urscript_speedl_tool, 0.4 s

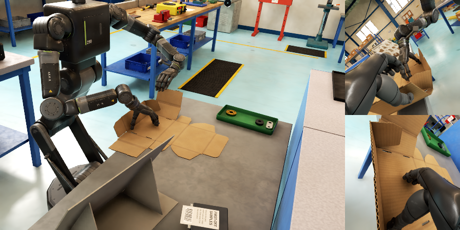R -84 761 1343, 4 100 1, 86 -4 51, 96, tips 15 -14 122, 21 105 124, 4 106 125, -13 107 122, -28 104 102. L -13 653 1538, -22 85 -48, 35 53 77, 61, tips 15 -12 125, 21 -87 126, 4 -89 125, -12 -86 121, -27 -88 109. Base. Camera 776, 4 46 89, 100 -8 0

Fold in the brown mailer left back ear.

speedl(in_tool([0.000, 0.000, 0.000, 0.00, 0.00, 0.00]), a=5) # right
rq_move(16) # right
set_thumb([0.000, 0.000, 0.000]) # right
set_index([0.000, 0.000, 0.000]) # right
set_middle([0.000, 0.000, 0.000]) # right
set_ring([0.000, 0.000, 0.000]) # right
set_little([0.000, 0.000, 0.000]) # right
speedl(in_tool([-0.184, 0.001, -0.081, -0.04, -0.02, -0.03]), a=5) # left
rq_move(115) # left
set_thumb([0.000, 0.000, -0.001]) # left
set_index([0.000, 0.012, 0.000]) # left
set_middle([0.000, 0.012, -0.001]) # left
set_ring([0.000, 0.012, 0.000]) # left
set_little([0.000, 0.011, 0.000]) # left
set_base([0.000, 0.000, 0.000])
